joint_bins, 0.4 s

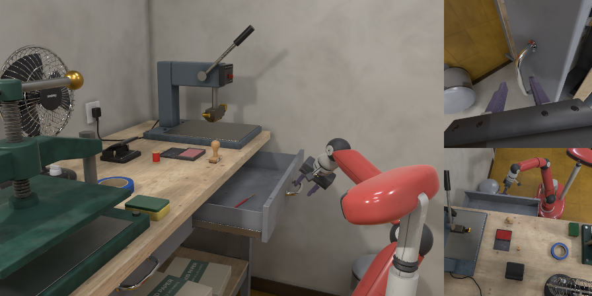R joints -27 -35 -64 84 -28 72 52, 217 -440 61, 49 -37 -79, 85 0 53, 46. Torso joints 80. Camera 40 880 578, 34 -90 -27, -94 -35 1

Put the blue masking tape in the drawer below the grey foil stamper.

130 128 130 127 129 130 128 106 128
